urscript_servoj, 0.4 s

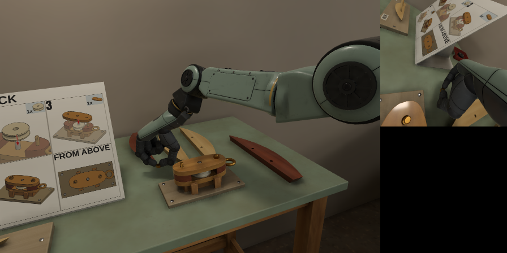R joints 31 40 49 24 -60 -42, 741 -298 31, 0 0 -100, 100 7 0, 0, tips 22 41 128, 25 68 131, 8 53 78, -13 50 70. Torso joints 725. Base. Camera 416 232 378, 36 -86 -36, -93 -36 -6
servoj([0.5426, 0.6967, 0.8609, 0.4119, -1.0417, -0.7283])
rq_move(254)
set_thumb([0.022, 0.041, 0.128])
set_index([0.025, 0.068, 0.131])
set_middle([0.008, 0.053, 0.078])
set_ring([-0.013, 0.050, 0.070])
set_torso([0.725])
set_base([0.000, 0.000, 0.0000])

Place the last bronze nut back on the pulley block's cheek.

servoj([0.5497, 0.6783, 0.9467, 0.4214, -1.1230, -0.7451])
rq_move(255)
set_thumb([0.022, 0.044, 0.127])
set_index([0.025, 0.064, 0.129])
set_base([0.000, 0.000, -0.0001])
